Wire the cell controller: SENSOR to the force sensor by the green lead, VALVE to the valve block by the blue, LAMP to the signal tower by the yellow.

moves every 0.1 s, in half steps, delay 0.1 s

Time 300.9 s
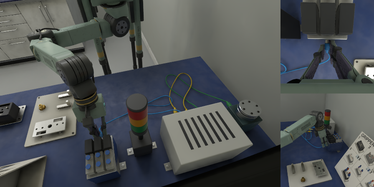C551 R460619304507596472403500474014e396579387

hold
hold
hold
hold
hold
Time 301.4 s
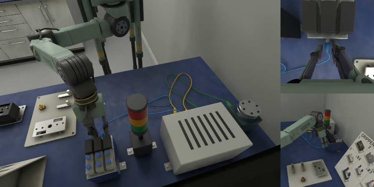C551 R460620305508596472404500474027e395580387

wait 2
R498484503502504501500
R499470511502506501500
R507454520500506500500
R522450531500506500500
R550452542501506498500e514474492
R578458554503508499500e525472480
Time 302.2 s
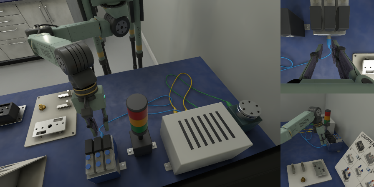C551 R461612309506596472403500478027e396575388

R596472557502508501500
R599482557502510501500
R602492556503510499500
R604498555503510499500
R605504553502508501500
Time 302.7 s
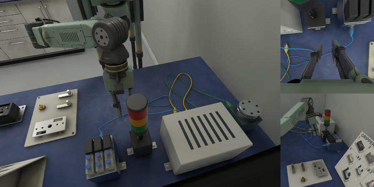C551 R484605322504596473401500486027e405567381

R606508552502510501500
R605512551501510498500
R603514550501510498500e578490460
R599520548501508498500
R594526545503508499500
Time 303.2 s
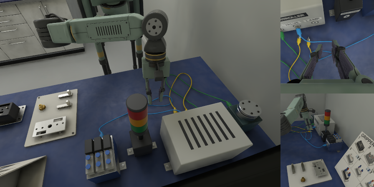C551 R511607335501596473400500495027e423561371

R582530538503508499500
R562530529501508498500
R538526517
R519520511501502498500
R507512504
